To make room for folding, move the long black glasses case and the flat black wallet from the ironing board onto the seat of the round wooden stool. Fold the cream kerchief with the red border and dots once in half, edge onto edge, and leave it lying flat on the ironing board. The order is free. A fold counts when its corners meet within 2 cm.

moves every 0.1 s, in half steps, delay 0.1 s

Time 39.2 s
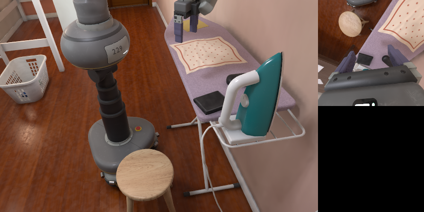C540 R518591459500600500558500582094e462475488

hold
R500504500
R500516500e500518500
R500534500e500536500
R500554500e502554500
R498568500e504562498
R500570500e504564496
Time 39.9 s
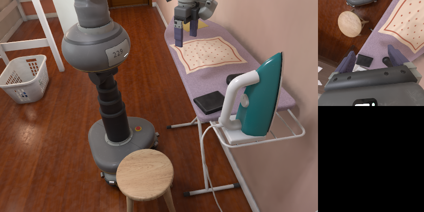C540 R518597459500600500558500582094e463479488

R498566500e502562498
R500562500e500560498
R500556502e498558500
R500552502e498556502
R500540500e494550506
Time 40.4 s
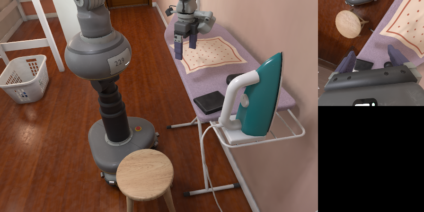C540 R518609459500600500558500582094e463492488

hold
R500510500
hold
hold
R502502500500498500500
R520506495500492498500
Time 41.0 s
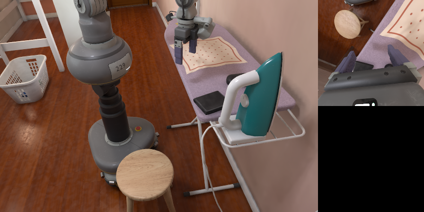C540 R518613459500600500558500582094e462498488

R547512491498484496500
R581522484498472494500
R608530481497464492500
R628534477497456488500
R636536475497452488500
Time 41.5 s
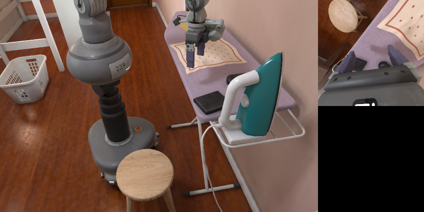C540 R530617457503600499545499589094e468503485

R640538475497452486500
R640538475497452486500
R638536475497452486500
R632534477497454486500
R610530479497462490500
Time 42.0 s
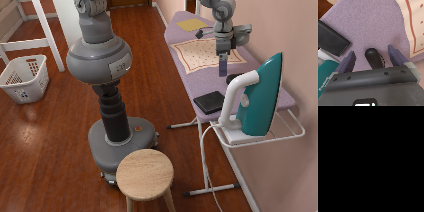C540 R557624452511599500514499599094e481520478

R585522486497470490500
R553514490
R530506494
R514502497498496498500
hold
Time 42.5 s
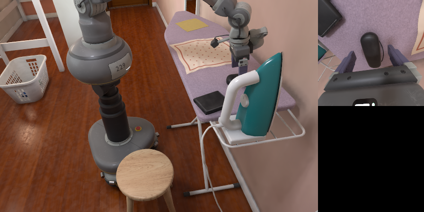C540 R570628449515599501498500600094e488535475

hold
hold
R512510501
R526524502500498500500
R540540503
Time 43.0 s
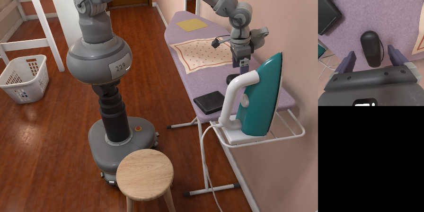C540 R572628449515599500497500600094e489536475

R546550503
R540552503
R530548502
R518534501
R508518501500500498500
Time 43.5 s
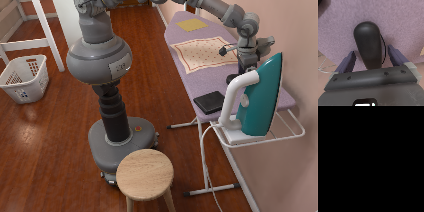C540 R579637449515599500496500600094e495550476

hold
R500500502500500498460
R500498500500500500460
R500498500500500500460
R500498500500500500460
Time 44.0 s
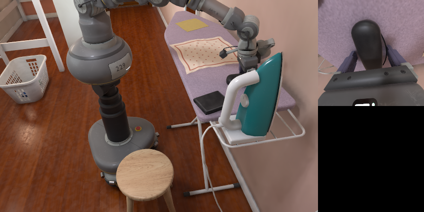C540 R580639449516599501496500600075e496553476

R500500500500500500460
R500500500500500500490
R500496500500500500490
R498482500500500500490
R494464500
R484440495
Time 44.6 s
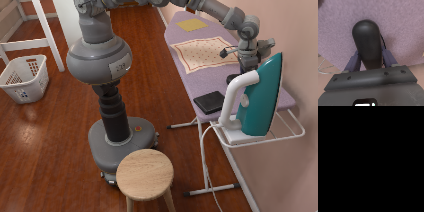C540 R580638449515599501496500600060e495551476

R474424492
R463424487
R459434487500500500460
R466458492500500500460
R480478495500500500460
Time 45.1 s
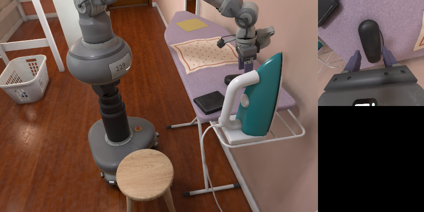C540 R574625447516599500496500600061e490538475

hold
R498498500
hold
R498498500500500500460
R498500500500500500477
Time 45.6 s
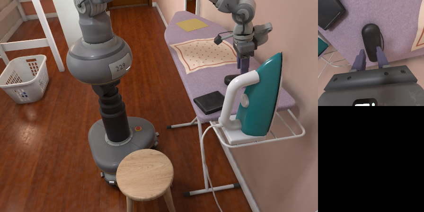C540 R573623447516599500496500600012e489536475

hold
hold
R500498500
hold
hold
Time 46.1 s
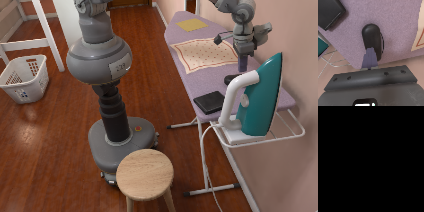C540 R573623447516599500496500600000e489536475

hold
R500500500500500500540
R500500500500500500540
R500500500500500500540
R498498502500500500540
R498498502500500500540
R498498500500500500540
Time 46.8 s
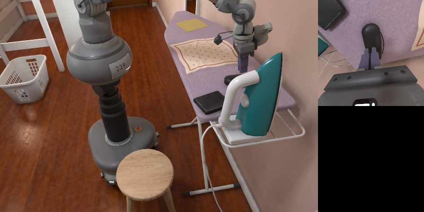C540 R573623447516599500496500600019e489536475

R500500500500500500540
R500500500500500500535
hold
hold
R502504502
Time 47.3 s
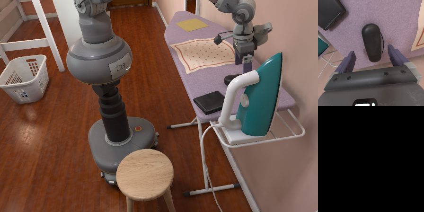C540 R573623447516599500496500600094e489536475

R509518509
R517538513500502500500
R519558513
R517570509
R514570505
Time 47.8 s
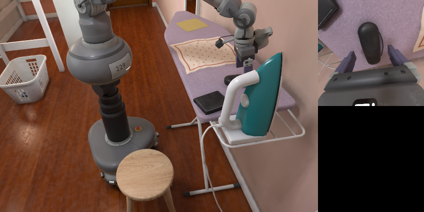C540 R575631449516599500497500600094e492542475

R514556503500500500500
R510536503
hold
hold
R500500500500500500460
